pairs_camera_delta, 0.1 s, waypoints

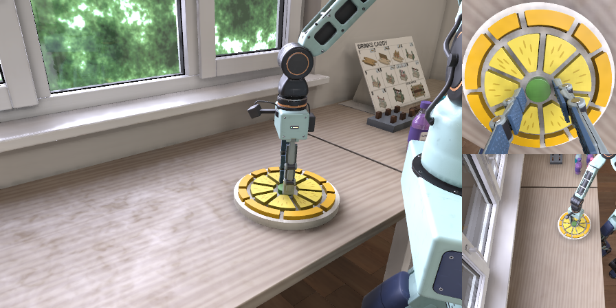R 133 62 852, 0 91 42, -1 -42 91, 46. Base. Camera 466, 0 -91 -42

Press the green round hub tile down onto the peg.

position x=+0 y=+0 z=+0 rotation rx=+0.1 ry=-0.1 rz=+0.1 | base forward=+0 left=+0 turn_left=+0.0
